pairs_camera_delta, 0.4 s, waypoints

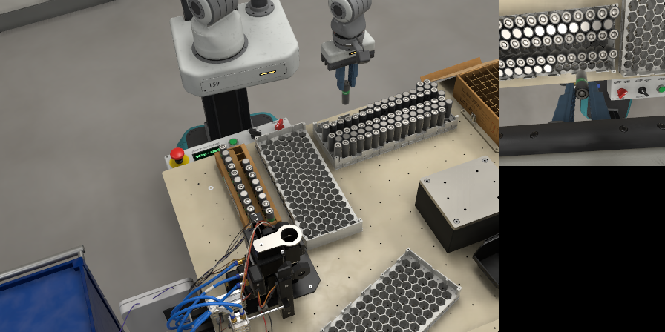R 228 -196 1429, 9 65 76, -94 31 -16, 17. Camera 1144, -9 -65 -76

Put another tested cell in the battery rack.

position x=+142 y=-55 z=+31 rotation rx=+0.0 ry=+0.2 rz=-0.2 grip=-5
